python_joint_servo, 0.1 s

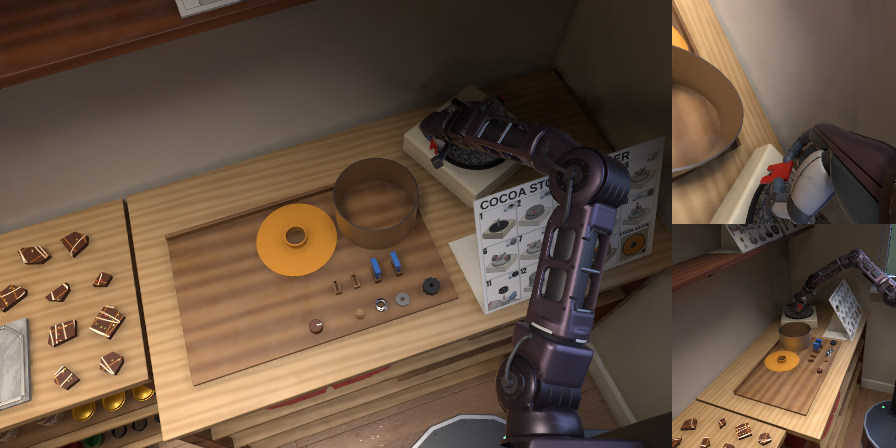R joints 29 127 -76 84 104 -25 20, 173 -714 198, -16 -13 -98, 61 -79 1, 11, tips 15 23 90, 14 55 92, 5 38 53, -9 35 47, -18 35 43. Torso joints 632. Base. Camera 303 -4 1156, 8 -47 -88, -100 -3 -7
arm.servo_j([0.507, 2.218, -1.321, 1.472, 1.817, -0.431, 0.352])
arm.gripper.move(0.011)
arm.move_thumb(0.015, 0.023, 0.090)
arm.move_index(0.014, 0.055, 0.092)
arm.move_middle(0.005, 0.038, 0.053)
arm.move_ring(-0.009, 0.035, 0.047)
arm.move_little(-0.018, 0.035, 0.043)
torso.move(0.632)
base.move(0.000, 0.000, 0.000)

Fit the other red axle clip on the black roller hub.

arm.servo_j([0.755, 2.125, -1.397, 1.226, 1.959, -0.567, -0.047])
arm.gripper.move(0.000)
arm.move_thumb(0.015, 0.028, 0.088)
arm.move_index(0.016, 0.048, 0.089)
